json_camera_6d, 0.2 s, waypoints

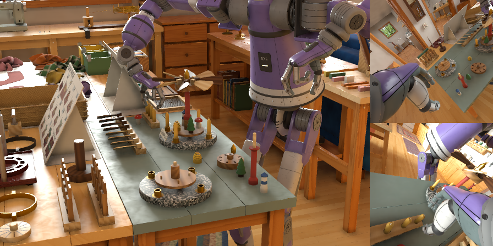R -131 -76 2094, 2 95 32, 91 11 -40, 46, tips 15 16 124, 24 77 126, 7 77 125, -10 40 66. L 317 -89 1406, 1 95 32, 100 -3 4, 44, tips 15 -17 124, 23 -76 125, 6 -76 126, -10 -40 66. Base. Camera 701, -2 -95 -32
{"right": {"position": [-0.131, -0.076, 2.094], "rotation": [0.416, -0.299, 0.859, 0.909, 0.115, -0.401], "gripper": 0.046, "thumb": [0.015, 0.016, 0.124], "index": [0.024, 0.077, 0.126], "middle": [0.007, 0.077, 0.125], "ring": [-0.010, 0.040, 0.066]}, "left": {"position": [0.317, -0.089, 1.406], "rotation": [-0.052, -0.320, 0.946, 0.999, -0.030, 0.045], "gripper": 0.044, "thumb": [0.015, -0.017, 0.124], "index": [0.023, -0.076, 0.125], "middle": [0.006, -0.076, 0.126], "ring": [-0.010, -0.040, 0.066]}, "base": [0.000, 0.000, 0.000]}

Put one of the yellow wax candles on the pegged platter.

{"right": {"position": [-0.129, -0.065, 2.106], "rotation": [0.416, -0.299, 0.859, 0.909, 0.115, -0.400], "gripper": 0.036, "thumb": [0.015, 0.021, 0.124], "index": [0.024, 0.070, 0.125], "middle": [0.007, 0.072, 0.125], "ring": [-0.010, 0.040, 0.066]}, "left": {"position": [0.317, -0.089, 1.405], "rotation": [-0.050, -0.311, 0.949, 0.999, -0.016, 0.047], "gripper": 0.044, "thumb": [0.015, -0.018, 0.124], "index": [0.024, -0.076, 0.125], "middle": [0.006, -0.076, 0.126], "ring": [-0.010, -0.040, 0.065]}, "base": [0.000, 0.000, 0.000]}
